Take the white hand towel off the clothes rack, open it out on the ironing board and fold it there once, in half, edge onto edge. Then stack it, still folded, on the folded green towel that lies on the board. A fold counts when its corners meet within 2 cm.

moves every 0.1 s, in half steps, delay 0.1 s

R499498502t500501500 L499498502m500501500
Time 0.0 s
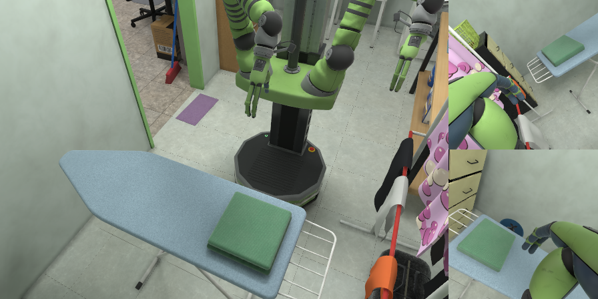C548 R521681465500600500456500410118t515472641i523610644m506610644e498620579 L646680491500600500545500590118t515527641i523390644m506390644e651619606

R497506505503502495500t500506502i500494500m500494500 L496512499501502496500t500495502i500506500m500506500
R492520509509506489500t500511502i500488500m500488500 L492532494502506487500t500489502i500512500m500512500
R486540515520510477500t500511504i500488500m500488500 L487564485507512475500t500489502i500512500m500512500
R481560520529514466500t500512501i500488500m500488500 L481596479510518465500t500491503i500512500m500512500
R476574524535518458500t500510500i500488500m500488500 L477620472512522457500t500490500i500512500m500512500
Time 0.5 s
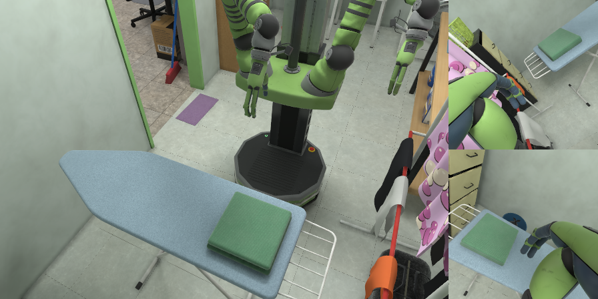C548 R520685466507600506453509412100t515483644i523598644m506599644e497621578 L646686489508600502548494588100t515517643i523402644m506402644e651618604

R474582525538520453500t500506498i500488500m500488500 L474634468513526452500i500512500m500512500
R473586529540522452500t500505499i500488500m500488500 L474640468514526450500t500495498i500512500m500512500
R473588529540522452500t500506501i500488500m500488500 L474644468514528450500t500496500i500512500m500512500
R473588529540522452500i500489500m500488500 L474642470514526450500t500493499i500512500m500512500
R476586530538522453500t500508499i500495500m500495500 L475636472513526452500t500490499i500505500m500505500
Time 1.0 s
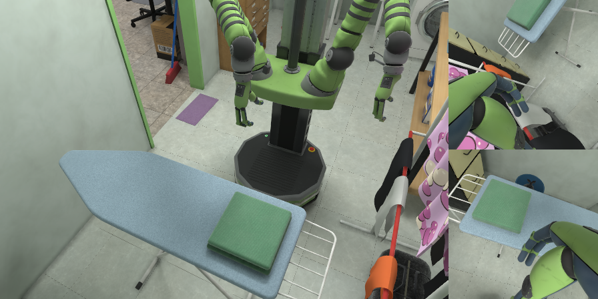C548 R517702472540587528450547427071t515493645i523579644m506579644e488628570 L643714482542591509555467577073t515509645i523421644m506421644e647612583

R478582530537520455500t500506500i500496500m500496500 L476632476511524455500t500493501i500504500m500504500
R478580532533522457500t500509501 L478626475512524457500t500491501i500502500m500502500
R480580529531522457500t500503501i500496500m500498500 L480624475511524459500t500497501i500501500m500501500
R478584532529524458500t500518503i499488497m500493498 L482626470510524457500t500489502i499508498m500504499
R479586534528526456500t500504500i500501500m501500500 L482630468509526455500t500499500i500501500m500501500e513590293
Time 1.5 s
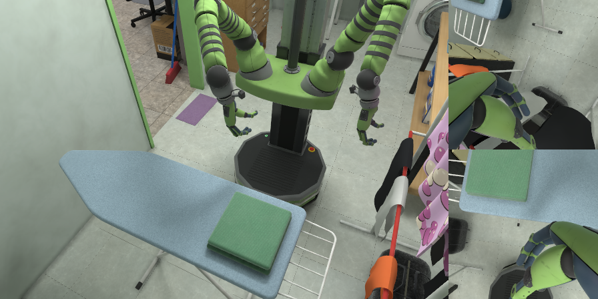C548 R515716478566565538459574447055t515504646i523573644m506574644e476638564 L641737478567574509553445564055t515497645i523427644m506427644e649614549

R478590536526530455500t500510501i500497499m500498499 L481634466509526453500t500496500e474602291
R477592540526534455500t500496499i501507502m500504501 L483638465511528453500t500495501i500501500m500501500e435612298
R477594540523538453500 L486640467510528451500t500478502i499513497m500507498e415626309
R477594542521540454500i500504501m500502501e413570516 L490640467512528450500t500498500i500501500m501500500
R480596544520542454500e409574523 L493642469512528448500t500504499i501494501m500497501
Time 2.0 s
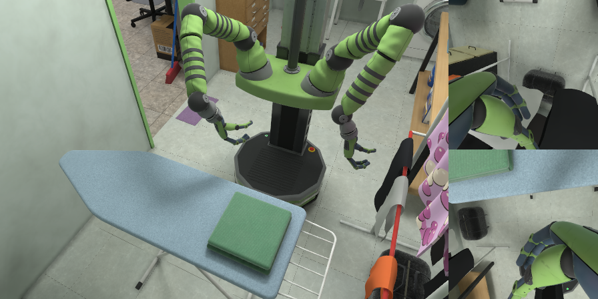C548 R511735485591530529479594472049t515509646i523573644m506573644e462649563 L638766470589546499541423548032t515482648i522437642m506432642e645635508

R480596546516546457500 L496646468513526448500
R481596548514548458500 L498648467513528448500
R483596549513550459500 L500650466513528448500i500499500
R483594549511554461500 L502650466513528448500
R485594548509556462500 L506650465515528447500e399706449
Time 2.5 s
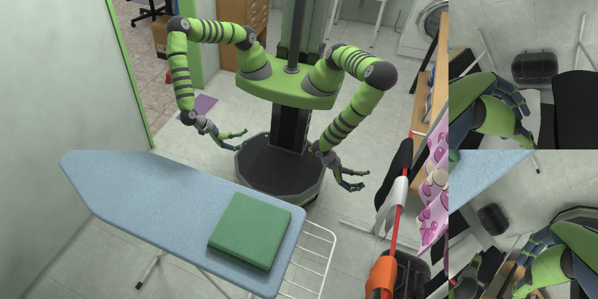C548 R508751491600501503499599485050t515509646i523573644m506573644e444664569 L638791462598517486521409536047t515490646i523428644m506428644e625670479

R487592548510556464500 L507648462516528449500e412706470
R489590547508556464500e442582549 L510648464516528449500e418710491
R491590547508556464500e418646596 L510648464514528450500e422712511
R493590546509556466500e419674619 L512648463513528448500e430714532
R491590545509558466500e423704647 L512642463514526450500e444712548
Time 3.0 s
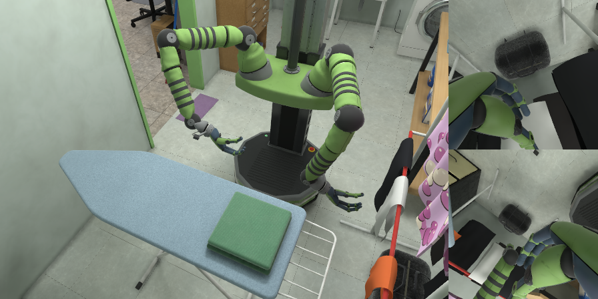C548 R505770499589475462522597488050t515509646i523573644m506573644e428684581 L639823453592482467489403524048t515490646i523428644m506428644e607712473

R492582542507556467500e449702649 L512634465515526452500e459702565
R496568537506548471500 L512614469513522459500
R498554528506538477500 L509588476511518467500
R499536519504526484500 L507556481508512479500
L505528488
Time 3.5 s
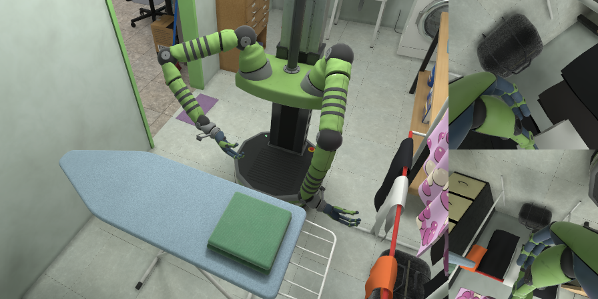C548 R502784505564461434536591482050t515509646i523573644m506573644e418721609 L639846447577459451464409519048t515490646i523428644m506428644e598750484

hold
hold
L502500499
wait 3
R502498501 L502498501
L504498501
hold
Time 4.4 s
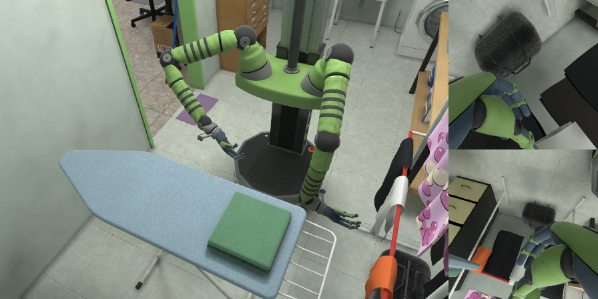C548 R502786505560460431538591481050t515509646i523573644m506573644e418728614 L640849445575458449462409519048t515490646i523428644m506428644e598756488

hold
R502498501
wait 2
L516494491498500499500
L533492479493502496500
L551488468490502495500
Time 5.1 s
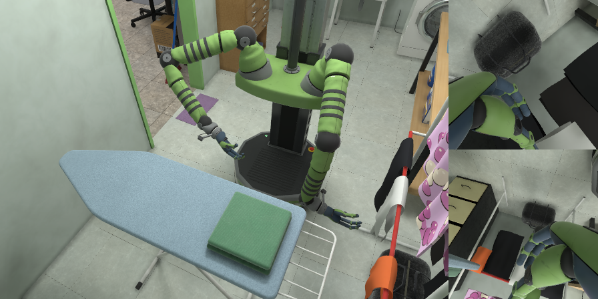C548 R502786505560460431538591481050t515509646i523573644m506573644e418728614 L641849445575457449461410519048t515490646i523428644m506428644e598756488

L558488464489502493500
L561486459489502493500
L563484460489502493500e538518501
L556478464489502493500
L546472471
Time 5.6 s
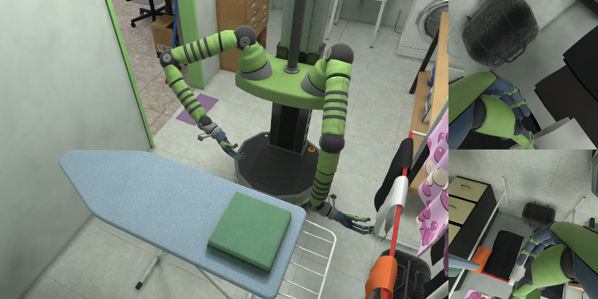C548 R502786505560460431538591481050t515509646i523573644m506573644e418728614 L652846437572450452457414526048t515490646i523428644m506428644e603759488

L528464483495500497500
R501498502 L514458492
L504456499498500499500
L500460500
L501470502
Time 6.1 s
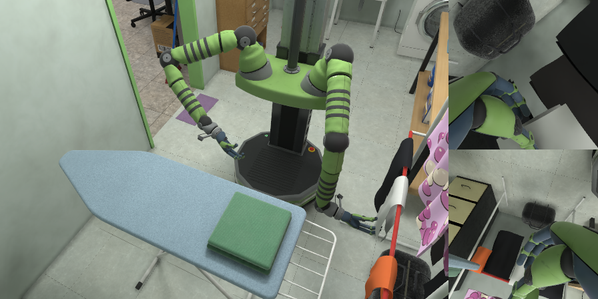C548 R502786505560460431538591481050t515509646i523573644m506573644e418728614 L657838434571447453456415529048t515490646i523428644m506428644e606754485

hold
hold
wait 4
L498500501
hold
hold
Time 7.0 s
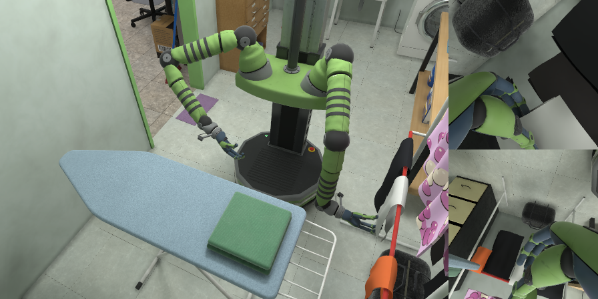C548 R502786505560460431538591481050t515509646i523573644m506573644e418728614 L657836434571447454455415529048t515490646i523428644m506428644e605751483

hold
Lt500498500i500502500m500503500
Lt500496500i500505500m500505500
Lt500496500m500505500
Lt500495500i500505500m500505500
Lt500495500i500505500m500505500
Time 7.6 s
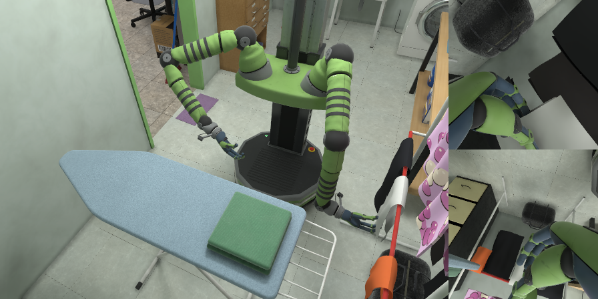C548 R502786505560460431538591481050t515509646i523573644m506573644e418728614 L657836434571447454455415529039t515487646i523432644m506433644e605751483

Lt500495500i500505500m500505500
Lt500495500i500505500m500505500
Lt500495500i500505500m500505500
Lt500495500i500505500m500505500
Lt500495500i500505500m500505500
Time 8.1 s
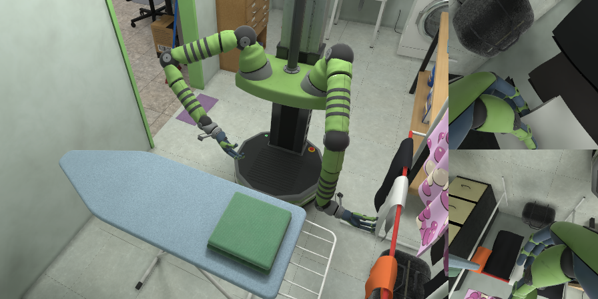C548 R502786505560460431538591481050t515509646i523573644m506573644e418728614 L657836434571447454455415529023t515479647i523440644m506440644e605751483

Lt500495500i500505500m500505500
Lt500495500i500505500m500505500
Lt499495500i500505500m500506500
Lt499496500i500505500m500506500
Lt500496499i500505500m500506499
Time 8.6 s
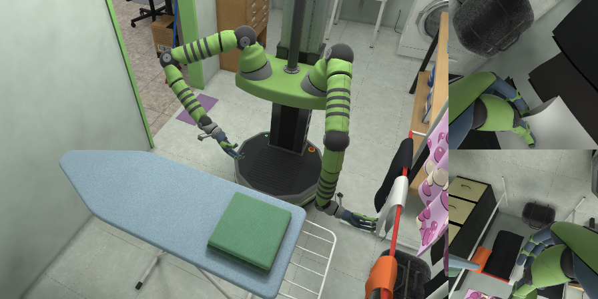C548 R502786505560460431538591481050t515509646i523573644m506573644e418728614 L657836434571447454455415529008t515471647i523448644m506449644e605751483

Lt500497499i500505500m500506499
Lt500496499i500505500m500505500
Lt500495499i500505500m500505500
Lt500499500i499506500m500505500
Lt500498500i499503499m500502499
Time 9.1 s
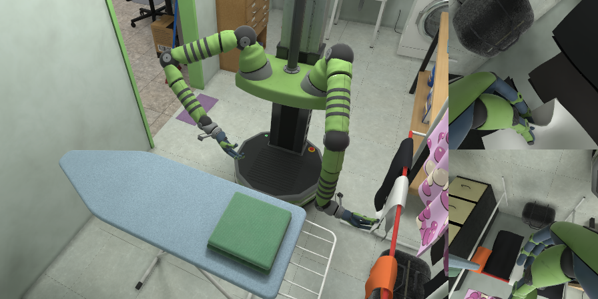C548 R502786505560460431538591481050t515509646i523573644m506573644e418728614 L657836434571447454455415529000t515468646i524453645m506454645e605751483

Lt500492500i498506497m500504498
Lt501486499i497508496m500504497
Lt501485499i497509496m500505497
hold
Li498509495
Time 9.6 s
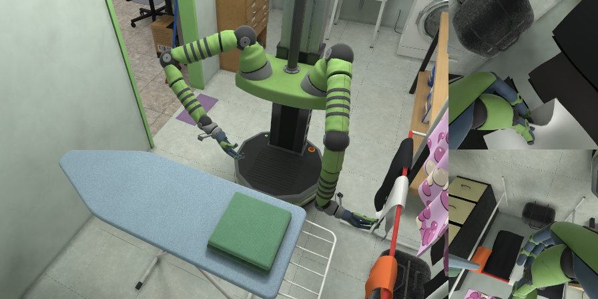C548 R502786505560460431538591481050t515509646i523573644m506573644e418728614 L657836434571447454455415529000t515468646i523454645m507455645e605751483

hold
hold
hold
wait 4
L493486504504500507500
L483472507508500514500
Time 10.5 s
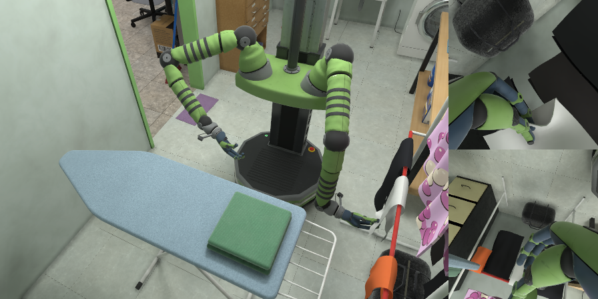C548 R502786505560460431538591481050t515509646i523573644m506573644e418728614 L657836434571447453455415529000t515468646i524454644m507455645e605751483

L470448511516500524500e493384456
L462432518523500533500e502350451
L452416521527500540500
L449404524528500544500
L447384525528500544500
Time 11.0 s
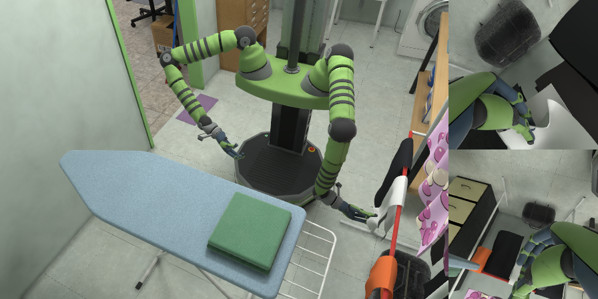C548 R502786505560460431538591481050t515509646i523573644m506573644e418728614 L650825436579468447473405517000t515468646i524454644m507455645e605729475

L449366526529502541500
L453346525526504538500e546276515
L459332523523504533500e555280536
L467324521521506527500e563284556
L468320520518506526500
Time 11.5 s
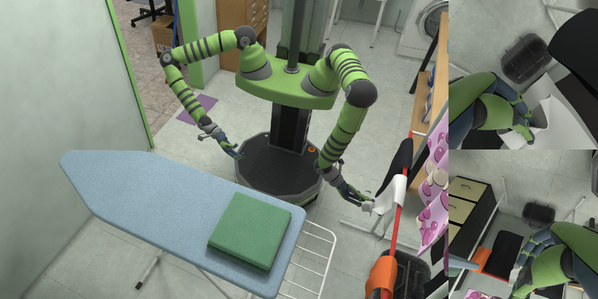C548 R502786505560460431538591481050t515509646i523573644m506573644e418728614 L641799441582501442500400499000t515468646i524454644m507455645e612685475

L470318519518506524500
L472318517517506522500
L471318515517508520500
L473320514515508521500
L472322513514508519500
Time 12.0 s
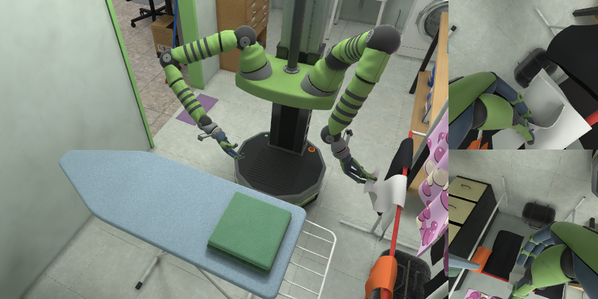C548 R502786505560460431538591481050t515509646i523573644m506573644e418728614 L634764444577521439516402486000t515468646i524454644m507455645e624645494

L474326510513506517500
L475330508513506515500
L475334506510506514500
L475336506510506514500
L476338505510506512500
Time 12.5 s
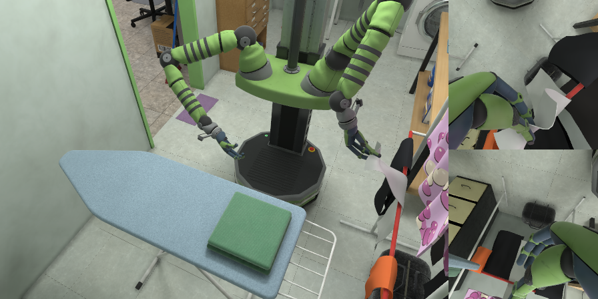C548 R502786505560460431538591481050t515509646i523573644m506573644e418728614 L628731445570535438526406477000t515468646i524454644m507454645e636623521

L474340504509506510500
L476342503509506508500
L471342502507508508500
L468344505507508508500
L457348511506506506500
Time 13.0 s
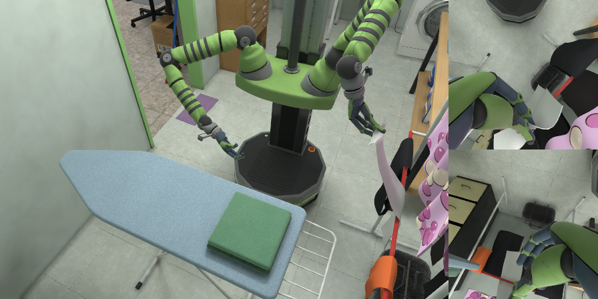C548 R502786505560460431538591481050t515509646i523573644m506573644e418728614 L623703446565543438531410470000t515467646i524454644m507454645e643616539

L446354516506506505500
L436368522506506505500
L428386526
L421404530503504503500
L416416534
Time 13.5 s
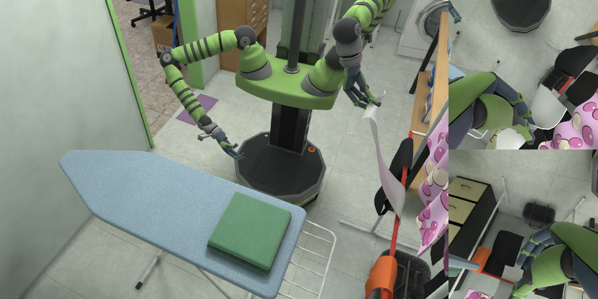C548 R502786505560460431538591481050t515509646i523573644m506573644e418728614 L610673449560549436533413464000t515467646i524454644m507454645e643614544

L411428537501504502500
L406438541
L402448542
L399456545500502500500
L397460546
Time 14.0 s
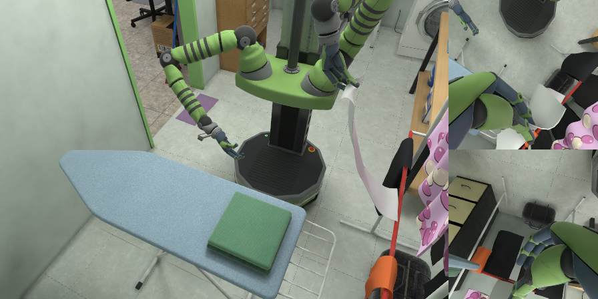C548 R502786505560460431538591481050t515509646i523573644m506573644e418728614 L593660455558550436533413463000t515467646i524454644m507454645e637614540

L397462546500502500500
L397462546500502500500
L397464546500502500500
L397464546
L397464546500504500500
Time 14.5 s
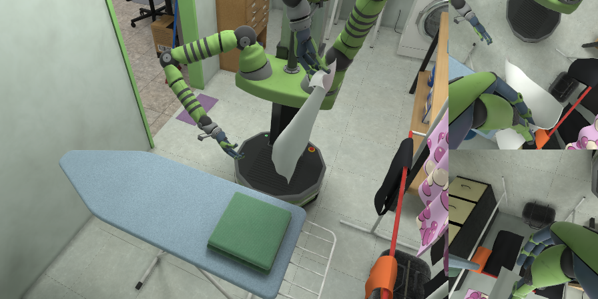C548 R502786505560460431538591481050t515509646i523573644m506573644e418728614 L569652465557550435533413462000t515467646i524454644m507455645e626615534

L397462546
L397462546e413518474
L397464546498502501500e408522478
R502498501 L401466545498502501500
L415470538
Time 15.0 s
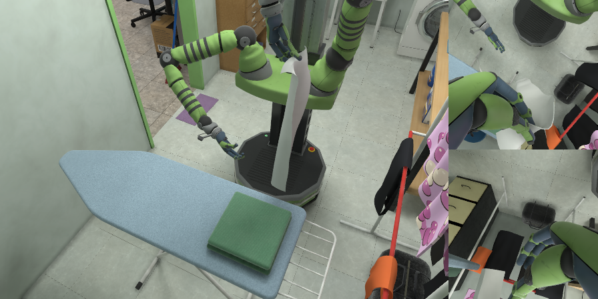C548 R502786505560460431538591481050t515509646i523573644m506573644e418728614 L550645473556550434532413461000t515467646i524454644m507454645e609618529

L435474532
L460484520
hold
hold
hold
